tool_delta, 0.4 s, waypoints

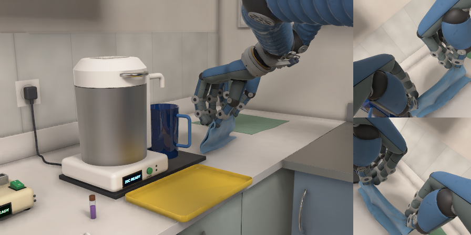R 191 259 1351, -24 96 12, -94 -26 20, 0, tips 26 62 198, 38 84 201, 7 83 199, -22 81 194. L 116 259 1198, -24 96 13, 73 26 -63, 0, tips 26 -63 198, 37 -88 201, 7 -85 200, -22 -81 194. Camera 371, 0 21 98, 100 1 0

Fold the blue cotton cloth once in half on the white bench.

R521415537505502499500t502525491i498482493m500494497r500500500 L521585537495500500500t503474490i499517494m501507496r500500500
